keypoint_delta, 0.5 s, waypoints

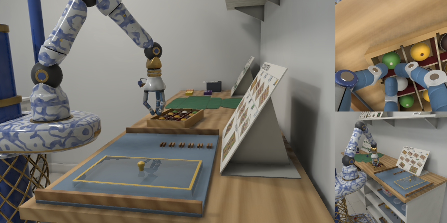R -57 238 1234, 0 100 0, 96 0 29, 12, tips 0 -14 147, 12 7 147, -12 7 147. Base. Camera 307, -1 19 98, 100 4 0

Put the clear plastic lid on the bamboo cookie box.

R497470406479499494522499507t500489500i509505500m490505500 B500500500
